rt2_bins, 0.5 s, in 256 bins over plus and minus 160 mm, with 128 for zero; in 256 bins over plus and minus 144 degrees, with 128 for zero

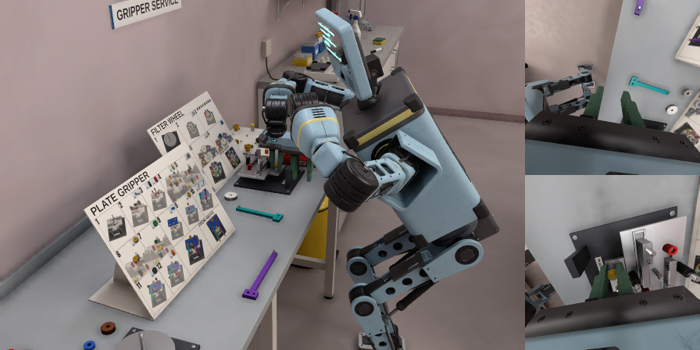R 445 -10 65, 1 0 -100, 97 -24 1, 15. L 350 270 172, -1 1 -100, 97 -24 -1, 32. Base. Camera 321 1596 828, 10 -89 -44, -99 -10 -1

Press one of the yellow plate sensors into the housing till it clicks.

0 128 128 125 128 128 128 255 128 128 128 128 128 128 180 128 128 128
